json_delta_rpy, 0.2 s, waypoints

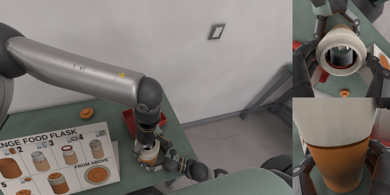R 328 -77 63, 60 80 -9, 80 -60 0, 94, tips 0 -59 145, 23 52 146, 0 53 146, -23 53 146. L 327 -75 159, 0 0 -100, -56 83 0, 105, tips 0 63 145, 23 -55 147, 0 -60 147, -23 -54 147. Base. Camera 130 -22 658, 66 -17 -73, -25 -97 0

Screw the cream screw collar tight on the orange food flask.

{"right": {"position": {"x": -0.1, "y": 0.5, "z": 1.3}, "rotation": {"roll": 0.1, "pitch": 0.1, "yaw": 1.5}, "grip": 0.63, "thumb": {"thumb_x": 0.0, "thumb_y": 33.8, "thumb_z": -1.6}, "index": {"index_x": 0.0, "index_y": -17.0, "index_z": 0.0}, "middle": {"middle_x": 0.0, "middle_y": -17.7, "middle_z": -0.2}, "ring": {"ring_x": 0.0, "ring_y": -19.1, "ring_z": 0.0}}, "left": {"position": {"x": 0.3, "y": 0.1, "z": 0.2}, "rotation": {"roll": 0.0, "pitch": 0.1, "yaw": -14.5}, "grip": 0.66, "thumb": {"thumb_x": 0.0, "thumb_y": -27.0, "thumb_z": 1.0}, "index": {"index_x": 0.0, "index_y": 13.0, "index_z": 0.0}, "middle": {"middle_x": 0.0, "middle_y": 17.0, "middle_z": 1.0}, "ring": {"ring_x": 0.0, "ring_y": 14.0, "ring_z": 0.0}}, "base": {"forward": 0.1, "left": -0.1, "turn_left": 0.0}}
